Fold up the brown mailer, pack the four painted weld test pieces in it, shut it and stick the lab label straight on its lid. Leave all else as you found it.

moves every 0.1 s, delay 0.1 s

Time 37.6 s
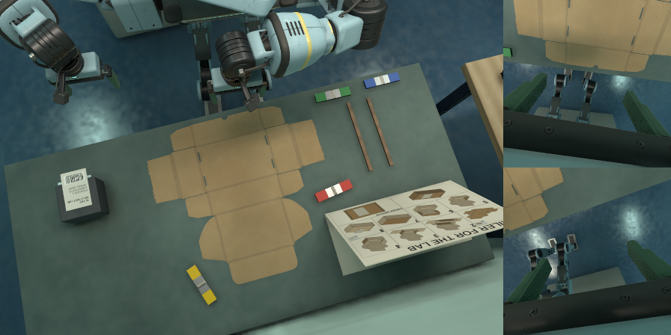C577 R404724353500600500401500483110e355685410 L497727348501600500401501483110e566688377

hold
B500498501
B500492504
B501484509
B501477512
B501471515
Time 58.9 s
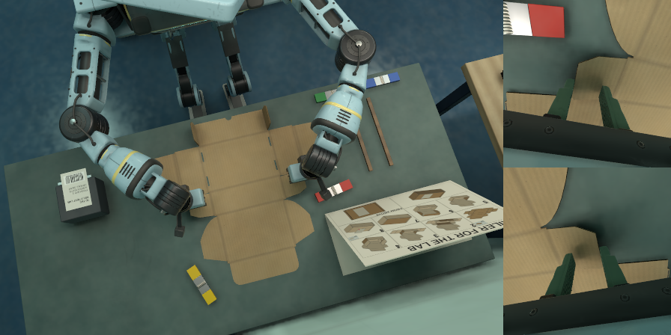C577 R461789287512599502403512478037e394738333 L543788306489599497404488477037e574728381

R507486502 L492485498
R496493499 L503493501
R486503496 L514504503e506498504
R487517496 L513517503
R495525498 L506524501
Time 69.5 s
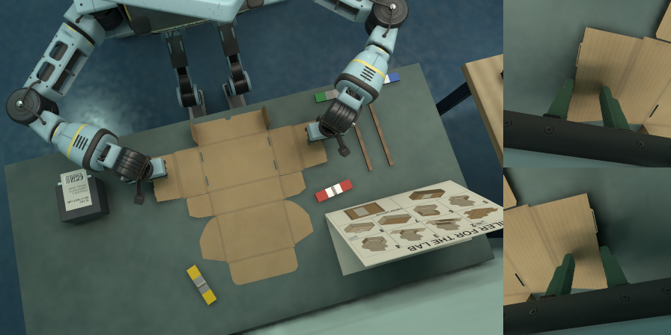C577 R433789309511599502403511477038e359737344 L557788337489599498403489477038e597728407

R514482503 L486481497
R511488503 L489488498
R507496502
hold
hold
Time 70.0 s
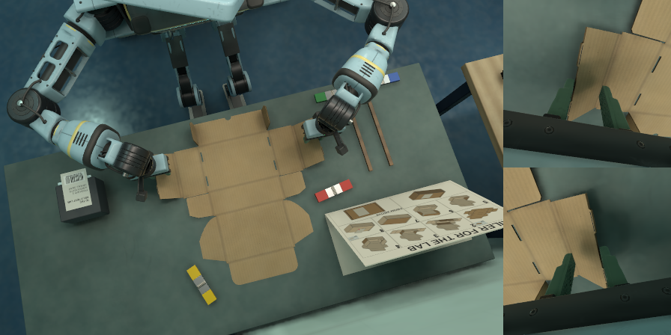C577 R436783309511599502403511477037e362735343 L554782337489599497403489477037e596727406

hold
R509494502 L490494498
R516488504 L482488496
R521486505 L478486495
R521490505 L478490495
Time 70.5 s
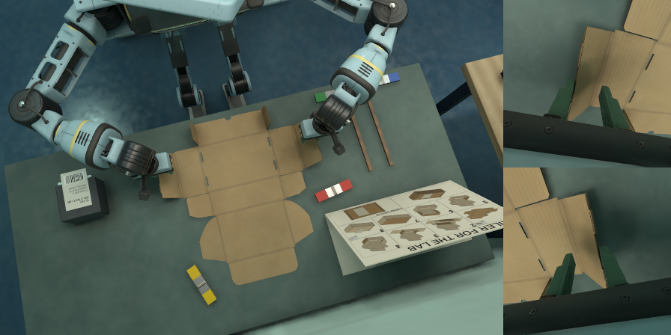C577 R440779310511599502403511477037e365734341 L549779336489599497403488477037e594725403

R523495505e516495493 L477495495e492494487
R522500505 L478500495
R519502504 L482502495
R512503503 L488503497
R494501499 L506500501
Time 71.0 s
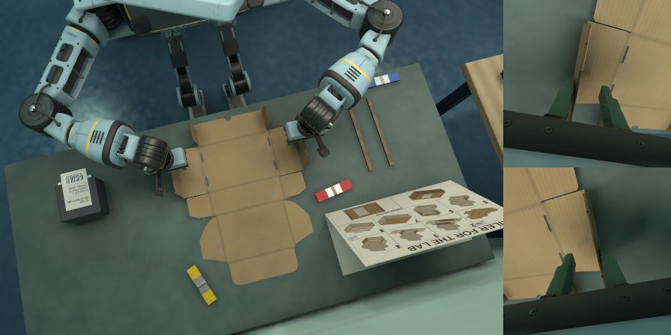C577 R450778312511599502403512477036e372733338 L540777333488599497403488477037e590724398

R475497494 L525497506
R464493491 L535493509
R465491488 L536492505
R486493475 L525494484e498496497
R510496460501500500500e525494488 L511496460e481495474
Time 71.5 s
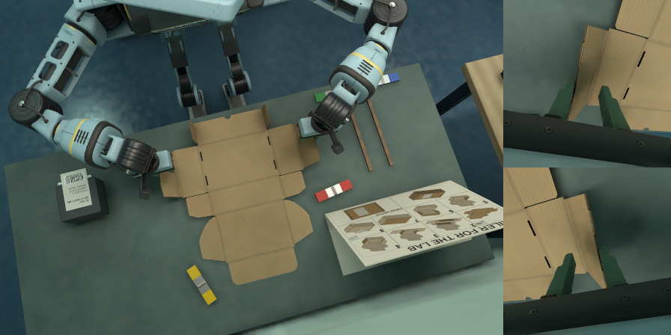C577 R438775308512599502403512477036e364732341 L553775335488599497403487477036e594724403

R521499452 L503499447e472498461
R523502453 L501503447e468502460
R526514465 L493515457e469508465
R528528478 L486529468e473512473
R528540491 L480540480
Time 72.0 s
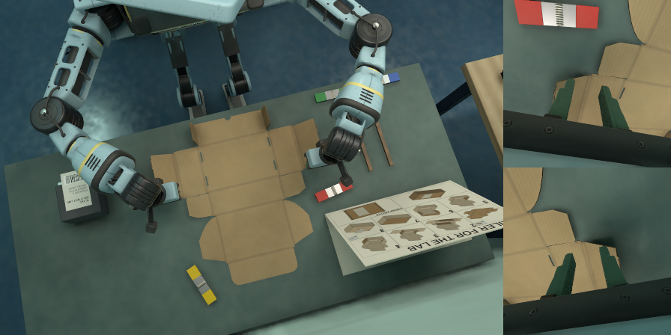C577 R447777288512599504403513477036e381731334 L553776312487599498403487477036e581725387

R524543500 L479543490
R515536504 L485535497
R506521502 L494520499
R501509501 L499509500
hold
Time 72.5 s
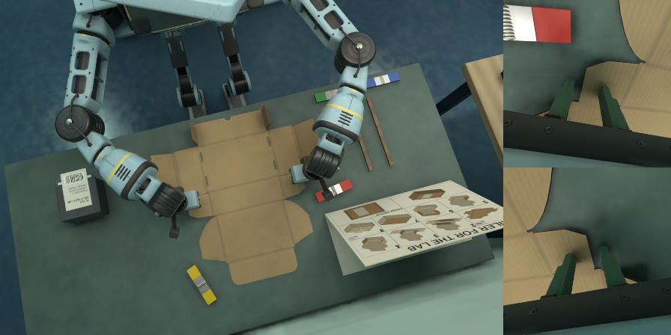C577 R457795286512599503403512477036e391740333 L545794307488599497403488477036e574733381

R500504500
hold
R501504500 L499505500
R507502500 L495503497
R513501500 L490502494
R513500500500500499500 L490501494
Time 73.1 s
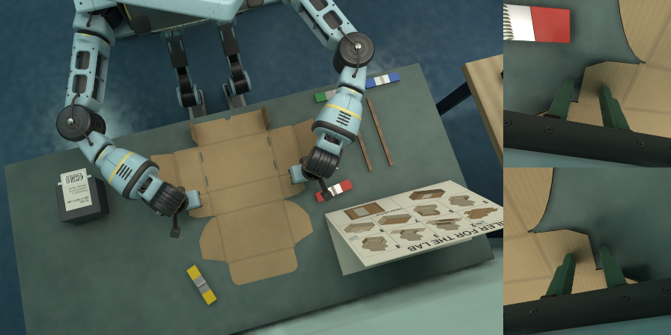C577 R458795286511599503403511477037e391740333 L545794306489599497403489477037e574733381

R506499500 L494500496
R504494501500500499500 L497495498
R504488501 L496489499
R506484502 L494484499
R507483502 L493483499
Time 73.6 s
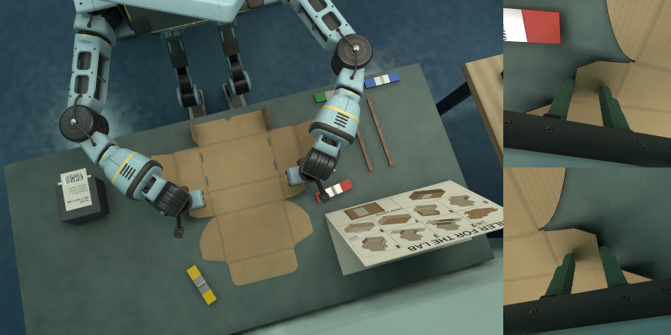C577 R461791286511599502403511478037e394738333 L543790305489599497403489477037e572731379

R509484503 L491483498
R508486502e504490499 L492485498e496490497
R499494500 L501494500
R488504497 L511504503
R487516497 L513516503
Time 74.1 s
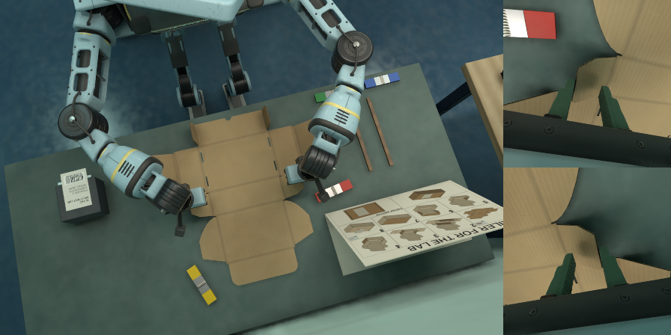C577 R461786286512599503403512478036e395735332 L542785305488599497403488477036e571728379

R494524499 L506523502
R499520500 L501520500
R502509500 L498509499
R505501501500500499500 L496502499500500501500
R506498501500500498500 L494498499499500502500
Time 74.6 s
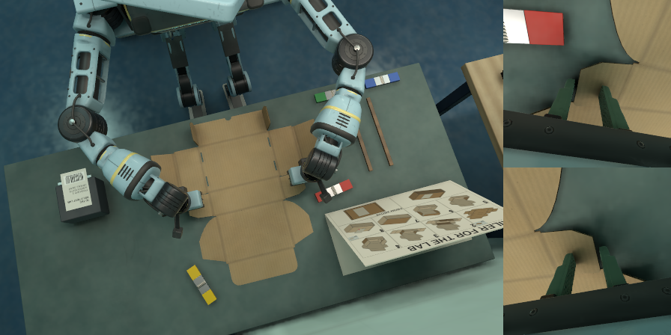C577 R460794286512599503403512478036e393739333 L544793305488599497403488477036e573733380

R507490501501500496500 L493490498499500504500
R508482502502500494500 L491482498499500506500
R514478504502500492500 L486478497498500507500
R520480505502500492500 L480480496498501508500e498492498
R526485507502500492500 L474484494498501508500
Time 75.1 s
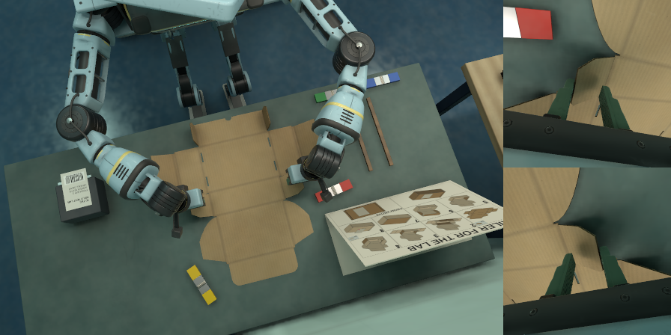C577 R464786287521598505405521478037e392738333 L539785304480598495405479477037e573731381

R528488507502500493500 L472487493498500507500
R528489507502500493500e512498499 L472488493499500507500
R528489507501500493500e511497499 L472489494499500508500
R527495506501500493500e511501500 L473496494498500507500
R526502506502500493500 L474503494498500507500
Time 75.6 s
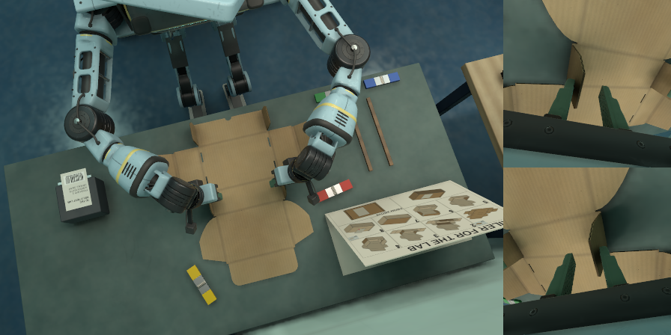C577 R480780291534594508409535479036e399737332 L523779300466594492409465479036e568730377

R523510505502500493500 L477510494498500507500
R519515505501500493500 L481514495498500507500
R515517503501500493500 L485517496498500506500
R511519502501500495500 L488518497499500505500
R507517501501500497500 L493517499
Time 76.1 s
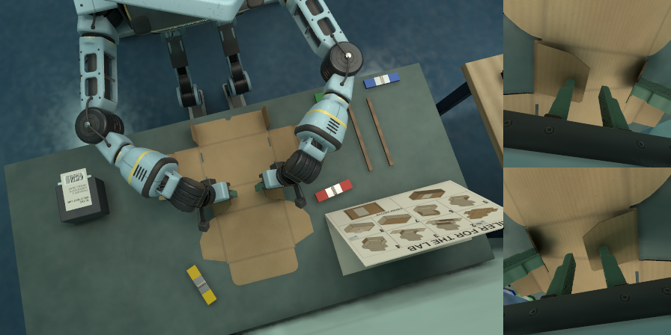C577 R489787293545589510414546480036e403744333 L514786298455589489413454480036e566738376

R504514501 L496513499500500501500
R502508501 L498508500
R500503500500500501500 L500502500
R496492500499500504500 L504492501501500497500
R492480499498500507500 L508480502502501493500e499480497
